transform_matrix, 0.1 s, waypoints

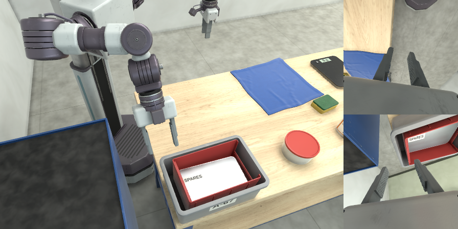R 595 -439 220, 37 -30 -88, 68 73 4, 66. L 469 203 203, 0 0 -100, -64 77 0, 36. Camera 794 -774 804, -30 59 -75, 89 46 0
right matrix: -0.626 0.685 0.374 0.595 0.616 0.728 -0.301 -0.439 -0.478 0.042 -0.877 0.220; gripper: 0.066
left matrix: -0.766 -0.643 0.001 0.469 -0.643 0.766 0.000 0.203 -0.001 -0.001 -1.000 0.203; gripper: 0.036

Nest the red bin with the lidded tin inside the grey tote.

right matrix: -0.624 0.690 0.367 0.592 0.622 0.723 -0.300 -0.438 -0.473 0.041 -0.880 0.222; gripper: 0.070
left matrix: -0.766 -0.643 0.001 0.469 -0.643 0.766 0.001 0.203 -0.001 0.000 -1.000 0.202
